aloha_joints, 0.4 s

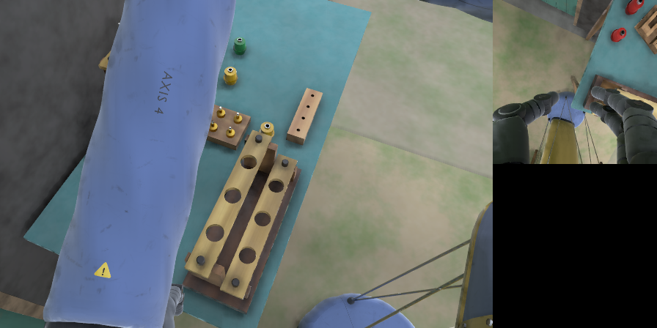R joints 104 -9 -114 103 -67 5 -90, 570 231 254, 6 -8 -99, 35 -93 10, 55, tips 0 -40 176, 15 38 178, -15 38 178. Torso joints 890. Base. Camera 425 231 944, 20 -46 -86, -90 -43 2
[1.808, -0.154, -1.994, 1.805, -1.173, 0.089, -1.576, 0.36, 0.000, -0.040, 0.176, 0.015, 0.038, 0.178, -0.015, 0.038, 0.178, 0.890, 0.000, 0.000, 0.000]

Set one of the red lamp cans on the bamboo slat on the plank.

[1.807, -0.146, -1.996, 1.796, -1.174, 0.094, -1.574, 0.37, 0.000, -0.040, 0.176, 0.015, 0.038, 0.178, -0.015, 0.039, 0.178, 0.890, 0.000, 0.000, 0.000]
